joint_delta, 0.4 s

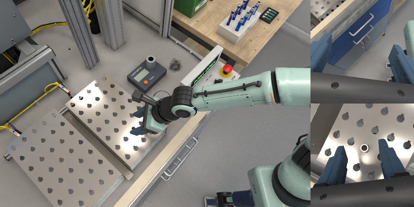R joints -25 18 -43 103 -2 20 173, 507 -325 1018, 57 -9 -82, -16 -99 -1, 52. L joints -7 -9 1 113 32 69 71, 290 60 1185, 5 -78 -63, -96 13 -23, 94. Torso joints 340. Camera 486 -64 1675, -6 -45 -89, -100 6 4

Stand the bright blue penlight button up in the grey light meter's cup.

R468513459510517485502501 L500500500500500500499500
